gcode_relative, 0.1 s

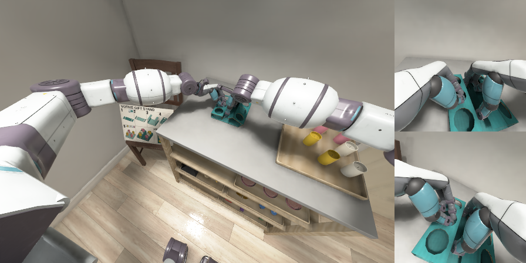R 801 69 863, 1 17 -99, 100 -8 0, 54, tips 21 7 153, 21 108 154, 9 55 93. L 805 109 877, -5 -67 -74, -100 8 0, 0, tips 22 -49 153, 25 -67 154, 9 -54 91. Base. Head 22 52. Camera 208 28 1375, 57 23 -79, 38 -93 0

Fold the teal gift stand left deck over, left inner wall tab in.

T1 G91 G1 X0.0 Y0.0 Z0.0 A0.0 B0.0 C0.0 S53.4
T2 G91 G1 X0.1 Y-0.3 Z-0.5
